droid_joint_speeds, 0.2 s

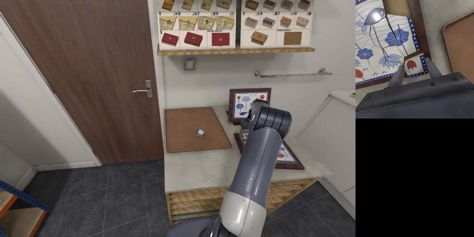R joints 35 59 46 0 74 154, 565 -349 877, 0 0 -100, 15 99 0, 56. Torso joints 455. Base. Camera 27 144 1492, 77 -7 -63, -10 -100 0

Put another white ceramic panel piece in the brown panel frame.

[0.02, 0.05, -0.05, 0.00, 0.00, -0.02, 0.58, 0.000, 0.000, 0.000, 0.00]
